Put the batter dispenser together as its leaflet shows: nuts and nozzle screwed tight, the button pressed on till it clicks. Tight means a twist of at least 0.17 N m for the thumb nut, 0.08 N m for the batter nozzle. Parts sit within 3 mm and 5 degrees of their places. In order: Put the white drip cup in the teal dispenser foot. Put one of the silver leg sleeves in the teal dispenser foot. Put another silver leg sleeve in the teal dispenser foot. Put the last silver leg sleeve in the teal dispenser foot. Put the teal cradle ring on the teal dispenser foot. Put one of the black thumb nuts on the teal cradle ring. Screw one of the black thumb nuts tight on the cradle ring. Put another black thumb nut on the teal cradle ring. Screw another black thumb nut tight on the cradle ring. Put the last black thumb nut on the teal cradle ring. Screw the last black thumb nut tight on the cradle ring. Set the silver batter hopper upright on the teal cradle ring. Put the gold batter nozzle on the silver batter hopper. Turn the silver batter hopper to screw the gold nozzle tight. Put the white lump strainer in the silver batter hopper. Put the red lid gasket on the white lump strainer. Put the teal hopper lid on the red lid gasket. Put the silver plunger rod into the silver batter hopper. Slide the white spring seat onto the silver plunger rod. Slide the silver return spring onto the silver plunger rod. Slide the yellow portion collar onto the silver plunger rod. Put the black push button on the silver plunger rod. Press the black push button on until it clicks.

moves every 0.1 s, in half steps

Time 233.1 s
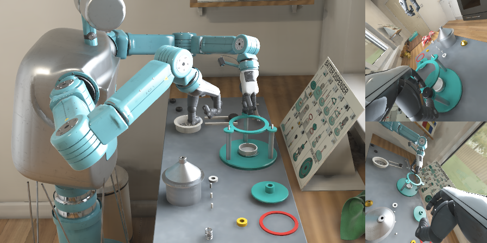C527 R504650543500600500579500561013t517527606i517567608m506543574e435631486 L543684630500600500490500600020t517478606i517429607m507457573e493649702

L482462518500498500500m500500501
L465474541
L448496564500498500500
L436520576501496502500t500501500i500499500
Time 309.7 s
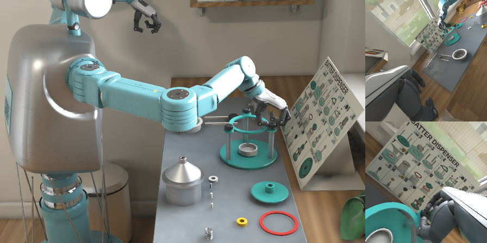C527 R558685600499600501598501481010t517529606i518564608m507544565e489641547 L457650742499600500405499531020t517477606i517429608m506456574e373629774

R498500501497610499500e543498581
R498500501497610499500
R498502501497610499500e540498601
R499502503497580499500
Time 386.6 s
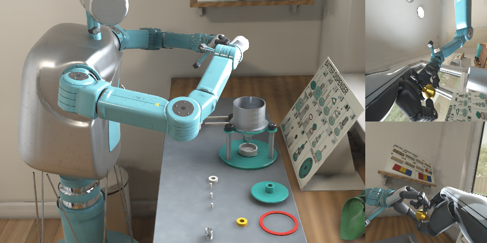C527 R534647661493568573566448555015t515526624i515568625m506544564e490652552 L537647661571532437516580558019t516478607i517433607m506455566e458659756

Rt500510498i501491498 Lt499505500i499493500m500500501
Lt499506501i499491500m500501504
Lt500504500m500500505
Li499496500m500500505
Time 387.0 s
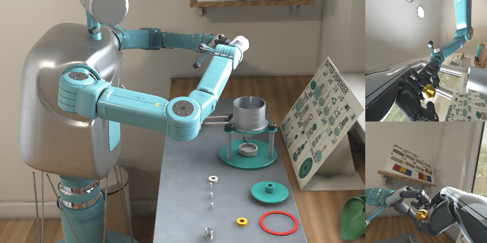C527 R534647661493568573566448555015t515526624i515568625m506545563e490652552 L537647661571532437516580558029t516484607i516424608m506456570e458659756

Lm500500504
hold
Lm500500502
Lm500500501
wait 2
L489498508
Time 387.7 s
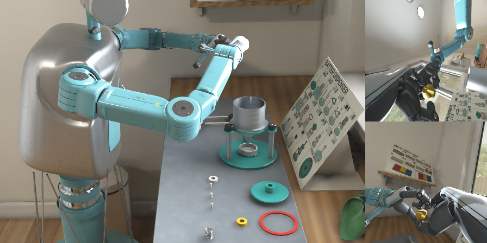C527 R534647661493568573566448555015t514526624i515568625m506545563e490652552 L537647661571532437516580558029t516484607i516423608m506456574e458659756

L476496519
L469494527
L468494533
L466500543
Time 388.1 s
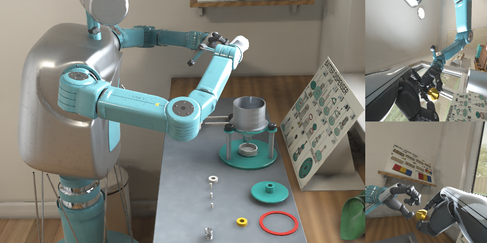C527 R534647661493568573566448555015t514526624i515568625m506545563e490652552 L531646667571532437516580558029t516484607i516423608m506456574e451657760

L466506552
L469508548
L476506535
L485504519
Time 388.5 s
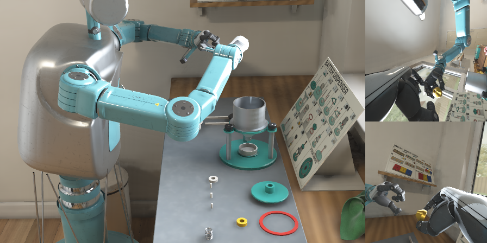C527 R534647661493568573566448555015t514526624i515568625m506545563e490652552 L524647676571532437516580558029t516484607i516423608m506456574e440652765

hold
hold
hold
Lt500501501i500497501m500500501
Lt501509509i500488504m499496513
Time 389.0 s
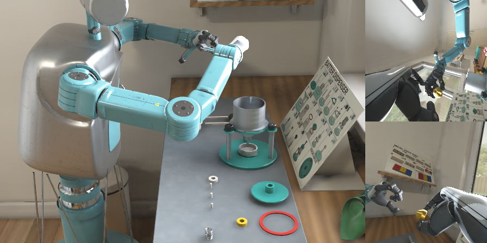C527 R534647661493568573566448555015t514526624i515568625m506545563e490652552 L524648677571532437516580558029t516484607i516423608m506456574e439651765

Lt502525513i501466506m498473535
Rt502510498 Lt501539506i503457500m497436538
Lt498542492i505462494m499422520
Lt496529488m500442501
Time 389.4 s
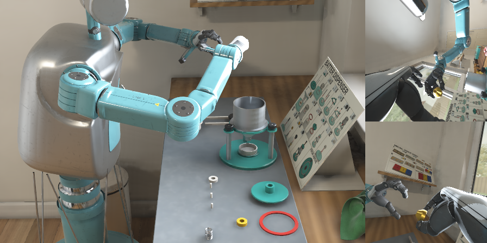C527 R534647661493568573566448555015t515526624i515568625m506545563e490652552 L524648677571532437516580558096t517521617i518379611m504401617e439651765

Lt498515490i503491496
Lm500489495
Lt501503497
R497506495493502495500 Lm500496498
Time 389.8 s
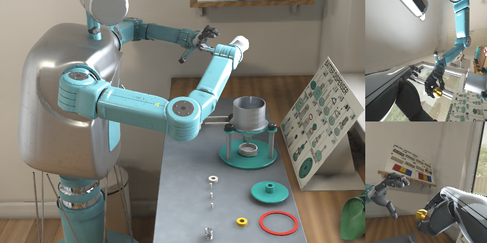C527 R534647661493568573566448555015t515526624i515568625m506545563e490652552 L524648677571532437516580558096t515536607i521370607m504371609e439651765

R492520484482504487500
R488530477474506480500
R487532475472506476500 L500500500
R485532476469506476500
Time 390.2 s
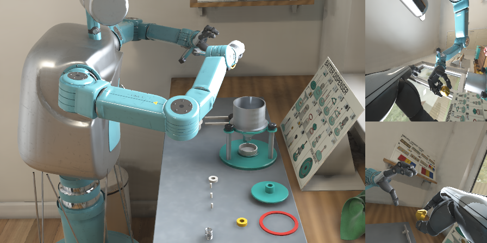C527 R532653656505579561561449561015t515526624i515568625m506545563e489649548 L524648677571532437516580558096t515536606i521370607m504370608e439651765

R485532476469506476500e498478483
R484534479469504476500
R486534478470504477500
R483534477470506477500 L504498486501496506500t500498501i500501501m500500501
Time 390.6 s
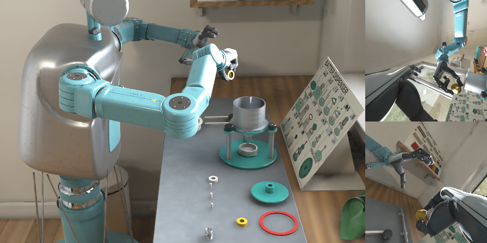C527 R530660650522588542555453570015t515526624i515568625m506545563e488646545 L524648677571532437516580558096t515536606i521370607m504370608e439651765

R483534477470506477500 L512498462507490517500t500496503i500503502m500502501
R487532480474506480500 L514496450509488522500t500499500i500501500m500500501
R493524483478504484500 L513494455507490521500t500498502i500502502m500501501
R493520486482502487500 L508496464505490518500t500496503i500503502m500502501
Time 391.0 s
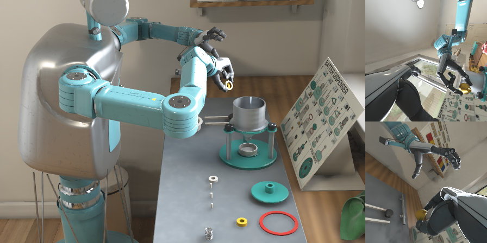C527 R528667645537590523551459576015t515526624i515568625m506545563e488645544 L526648669570545444501578562096t515534608i521372608m504370609e446650764

R492518489485502488500 L507496467506492515500t500494504i500504503
R493520486485504488500 L509496466506492515500t500500501i500501501m500502502
R491522487482504487500 L511496460508490519500t500501500i500499500m500500501
R490526485481504485500 L512498453509488522500t500503498i500498499
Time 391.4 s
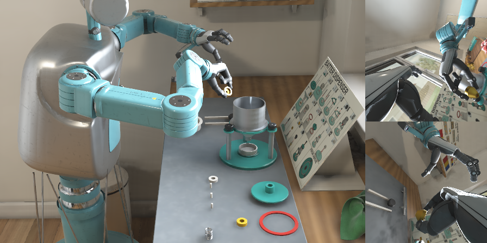C527 R527671642546588512549464579015t516526624i515568625m506545563e488645544 L528647661567555450487575565096t515532611i521374610m504373611e454641761

R489528483477504483500 L513498448510486524500t500500499i500499500
R487534480474506480500e504496512 L516498440510484528500t500497502i500502501m500502501
R486536478470506477500 L518496434512484532500t500498502i500501501m500501501
R485538476469506476500 L519496433512484532500
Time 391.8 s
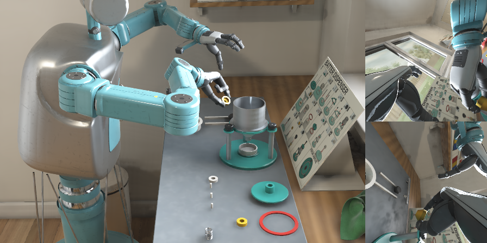C527 R525678637558581494548472583015t516526624i515568625m506545563e489645547 L531647649559572462465564568096t515530611i521375610m504374611e469630752

R485538476469506476500 L519498433514484531500t500501500i500501501m500501502
R485538476470506477500 L518498434514482531500i500500501m500501500e561436418
R485540476470506477500 L516500435512482532500t500498501i500502501m500502500e554440413
R485542476470506477500 L518506434511482530500t500497502i500504503m500505503e546450411
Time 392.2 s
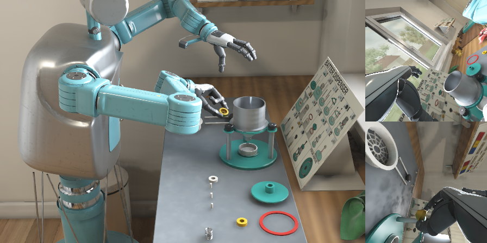C527 R522685631571566475547482586015t516526624i515568625m506545563e490647551 L535648636543587477443546568096t515531612i521375611m504375612e482618735

R488542477469506476500t499509498 L518512436511484530500t500496503i500506505m500504504
R487540475469506476500 L519516438512484532500i500504503
R494544471471506479500e506516529 L519518438512484532500i500505503m500504503
R508550469477506483500e502516517 L521522437511482530500t500499501i500504503m500505504
